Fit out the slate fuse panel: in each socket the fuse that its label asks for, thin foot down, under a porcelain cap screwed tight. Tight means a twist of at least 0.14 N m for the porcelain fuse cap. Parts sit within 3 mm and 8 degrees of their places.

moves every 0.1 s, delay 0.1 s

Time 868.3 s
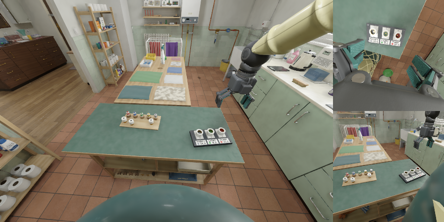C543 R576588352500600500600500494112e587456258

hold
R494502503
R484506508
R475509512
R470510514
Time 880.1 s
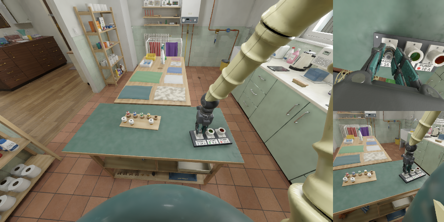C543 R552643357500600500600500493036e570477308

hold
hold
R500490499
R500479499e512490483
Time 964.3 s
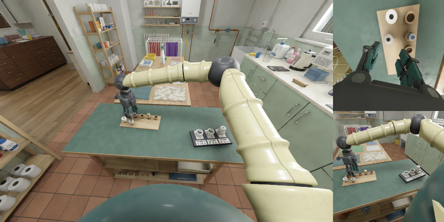C543 R439633382500600499549500587052e555549355

R487521501501492500500
R495520501e494512502
R499513501
R500504501500500501500
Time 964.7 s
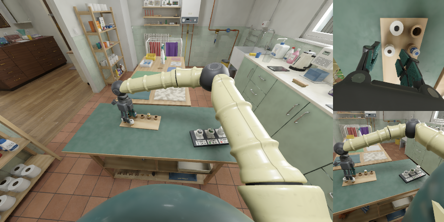C543 R434642383501600500540500592052e548555356

hold
R500499499
hold
hold
R501505500
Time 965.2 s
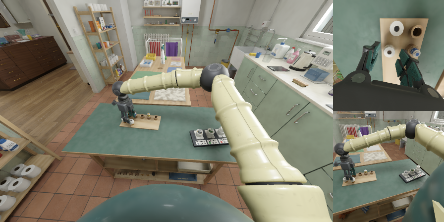C543 R434642383500600500540500592052e548556356

R501510501
R501514501
R500515501e498511502
R500514501
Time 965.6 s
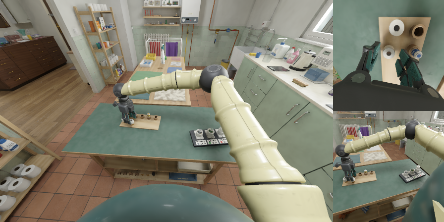C543 R434646383500600500540500592052e548557357

R501511501
R501506500
R500502500
hold
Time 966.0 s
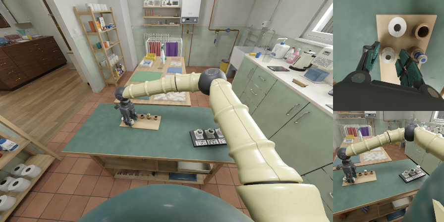C543 R435651384500600500540500592052e547560357

hold
R500499499500500500478
hold
R500500500
hold
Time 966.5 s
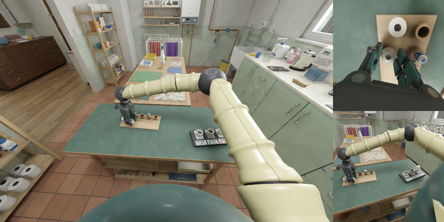C543 R435651383500600500540500592031e547560357

hold
hold
R501490501
R501480501e502491499
R501472500e504487498
